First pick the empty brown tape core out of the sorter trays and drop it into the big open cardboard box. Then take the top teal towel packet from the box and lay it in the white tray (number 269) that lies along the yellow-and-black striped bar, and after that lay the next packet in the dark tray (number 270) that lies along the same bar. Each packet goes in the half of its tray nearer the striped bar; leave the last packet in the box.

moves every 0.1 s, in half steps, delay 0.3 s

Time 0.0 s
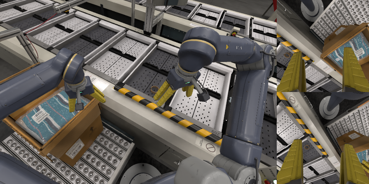C554 R541606320500600500408500462110e619573348 L449630322500600500408500461110e388590264

hold
R503516519503502501500
R507542548505504502500
R511560569507506501500
R512566575507508501500
R511564573510508502500
R512564575511508503500
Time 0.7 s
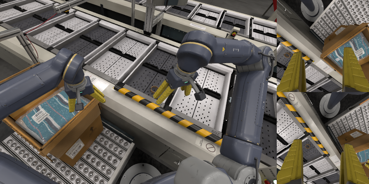C554 R542613329499600503407500464110e622578350 L449630322500600500408500461110e388590264

R512564575510508502500
R512564575510508502500
R509564574510508502500
R511564573511508503500
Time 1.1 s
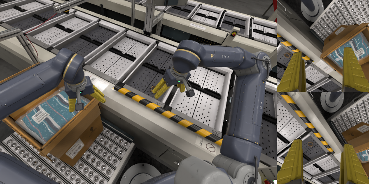C554 R545627344498600509405501470110e629587352 L449630322500600500408500461110e388590264

R511564573510506502500
R512564575512506501500
R510564576512508501500e514546511
R510564576511508503500
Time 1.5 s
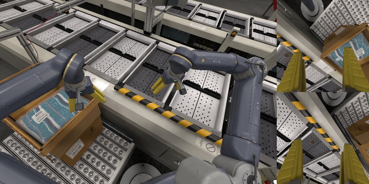C554 R547640359498599515403502475110e633595354 L449630322500600500408500461110e388590264

R512564575511508503500
R512564575511508503500
R509564574510508502500
R510564576510508502500
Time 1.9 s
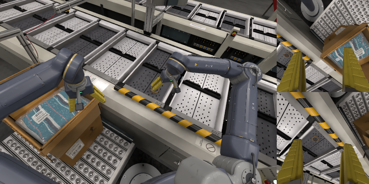C554 R549654375498598521402502480110e636604356 L449630322500600500408500461110e388590264

R510564576512508501500
R512564575513508503500
R511566578511508503500
R512568579511508503500
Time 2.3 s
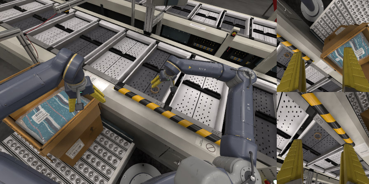C554 R551667390498596528401502486110e637613357 L449630322500600500408500461110e388590264

R511570582511508503500
R512574584513508503500e490558507
R512572579512508501500
R509570574510506502500
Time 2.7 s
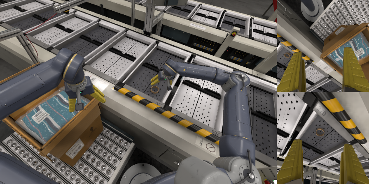C554 R553679404498594533400501491110e637620358 L449630322500600500408500461110e388590264

R506562564510506502500
R507560557508506503500
R507562553508506503500
R504570552508504503500
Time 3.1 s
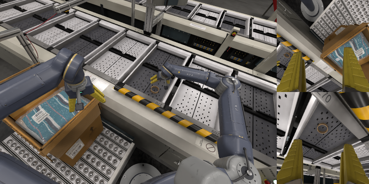C554 R556696422500592539400501496110e633633360 L449630322500600500408500461110e388590264

R503580546
R501586533503502501500
R498568519
R497534508
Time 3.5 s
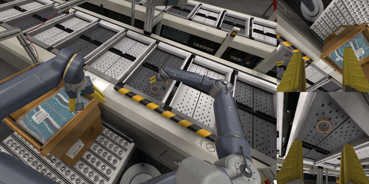C554 R557710432500590543400500499110e629642361 L449630322500600500408500461110e388590264

hold
hold
hold
hold
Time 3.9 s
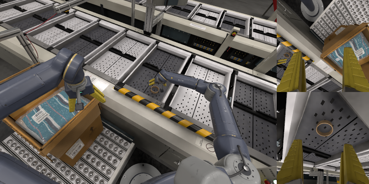C554 R557719435500590543400500500110e626647361 L449630322500600500408500461110e388590264

R497532508
R498566517e480546497
R498586519
R500580518
R500574518
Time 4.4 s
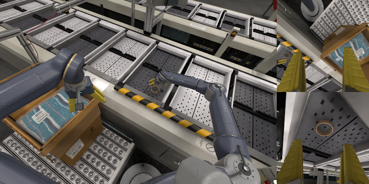C554 R557723436500590543400500500110e624651361 L449630322500600500408500461110e388590264

R499568516
R499552512
R499534507
R500518504
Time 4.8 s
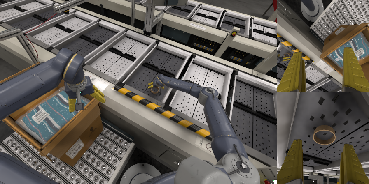C554 R557740440500590543400500500110e618661360 L449630322500600500408500461110e388590264

hold
hold
R500500500500500500460
R500500500500500500460
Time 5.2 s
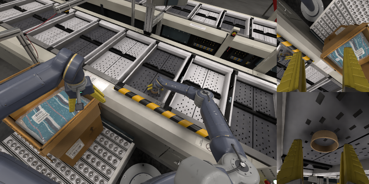C554 R557746441500590543400500500110e616664360 L449630322500600500408500461110e388590264

R500500500500500500460
hold
R500500500500500500468
hold
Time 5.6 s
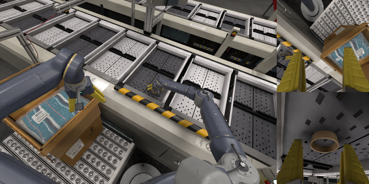C554 R557746441500590544400500500101e616664360 L449630322500600500408500461110e388590264

hold
hold
hold
hold
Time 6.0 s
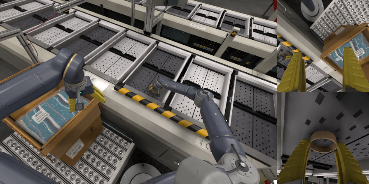C554 R557746441500590544400500500077e616664360 L449630322500600500408500461110e388590264

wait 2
R499460494 L506504515500486500496
R501422488 L510508533498470501491
R499398485500498500500 L514510540496464502500
R494404480500498500500e531448504 L512510541498464501487
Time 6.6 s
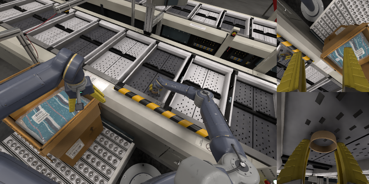C554 R557746441500590543400500500077e617663360 L449630322500600500408500461110e388590265

R483406475502494499500 L511510539500464500500
R470412468504492500500 L513510538498464501489
R457416461505488502500 L514508540498464501500
R448420455507484501500 L514508540498462501495
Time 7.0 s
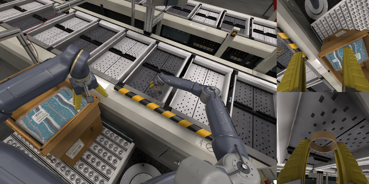C554 R556728438499590545400500499077e623654361 L451631329500600498419499441104e391590271

R441424452507482501500 L511510539500462500500
R438424449508482503500 L511510539498464501494
R438424449508480503500 L513510538498464501500
R436424450508480503500 L514510540498464501495
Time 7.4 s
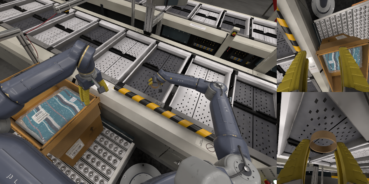C554 R547709429494587549401499489077e626642362 L454633339500600496441497420089e396592280

R433428449510480502500 L512510541500464500500
R432430447510480502500e480470506 L513510538500464500494
R434436446508480503500 L513510538498464501500
R434440446509480504500 L514510540498464501495
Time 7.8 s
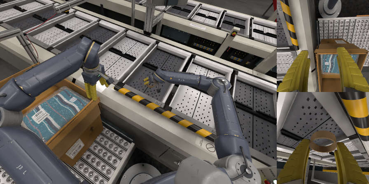C554 R534693418486584553403499476077e624633363 L456635347501600495463495407080e401593287

R432444443509480504500 L514508540498464501500
R429448442510478506500 L513510538500464500494
R427452441510478506500 L511510539500464500500
R424458440510476506500 L511510539498464501494
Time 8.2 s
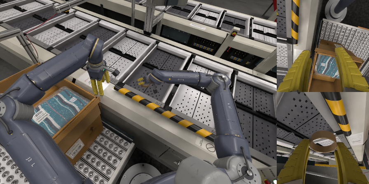C554 R520680407476579556407499462077e619627364 L459638355502600494489494401072e406595294

R422462437510476506500 L514508540498464501500
R422468437510476506500e454498506 L514510540498464501495
R420470436511476508500 L514510540500464500500
R419474434511476508500 L511510539500464500494e524520528
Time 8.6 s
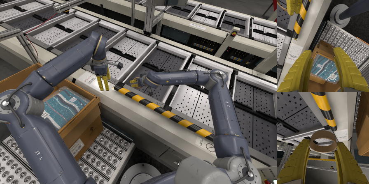C554 R504670394464574557415499448077e611623365 L462639363503600492515492401062e411597300

R418474432511474508500 L513510538498464501500
R422474437508476507500 L513510538498464501494
R451484458505484504500 L514510540498464501500
R483494484 L514510540500464500494
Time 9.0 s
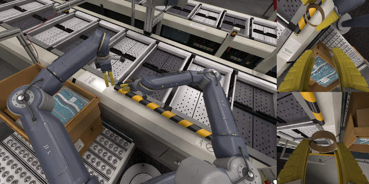C554 R488664381451568555425500434077e600623366 L464641372505600492540491409054e417600306

R500500500 L514510540500464500500
L512508537498466501500
L507504523498478501500
hold
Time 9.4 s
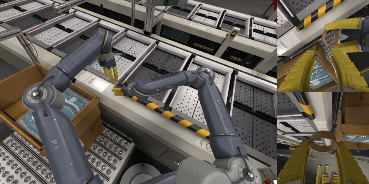C554 R480662374445565552431500427077e595622366 L467643380507599492563489423045e423602311

L500500500
L497500499503500501500
hold
L500500500
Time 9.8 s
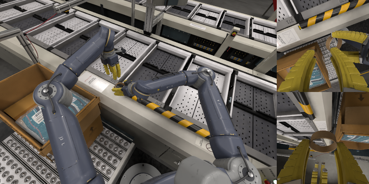C554 R480662374444565552432500427077e595622366 L469644384508599492572489432045e426603313

L504504498
L511528490
L518554482
L519568481
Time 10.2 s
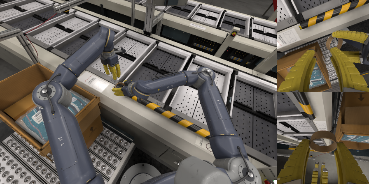C554 R480662374444565552431500427077e595622366 L468644384507599493572490432045e426603313

L520566483e486556503
L518560486
L511554490
L503532494
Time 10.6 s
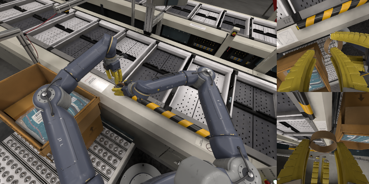C554 R480662374444565552431500427077e595622366 L472655381507600493572490432045e422612313

L501512497
hold
L500500500499500498460
L500500500500500500460
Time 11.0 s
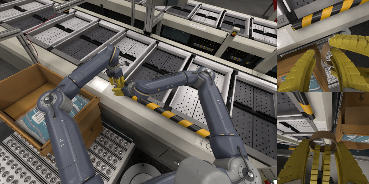C554 R480662374444565552431500427077e595622366 L474664379507599493572490432045e421618313

L500500500500500500460
hold
hold
L500500500500500500464
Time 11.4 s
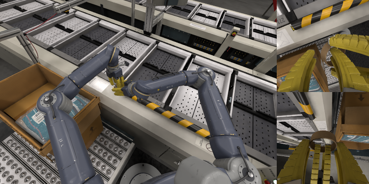C554 R480662374444565552431500427077e595622366 L474664379507599493572490432045e421618313

hold
hold
hold
R498500501501500502490
